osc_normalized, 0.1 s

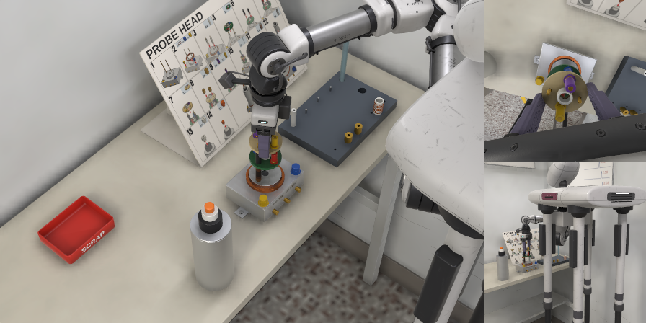R 599 41 169, 0 0 -100, 59 -81 0, 66. Base. Camera -97 766 1258, 48 -45 -76, -70 -72 -1

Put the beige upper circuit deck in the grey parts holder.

[0.000, 0.000, 0.022, 0.000, 0.000, 0.000, -0.10, 0.000, 0.000, 0.000]
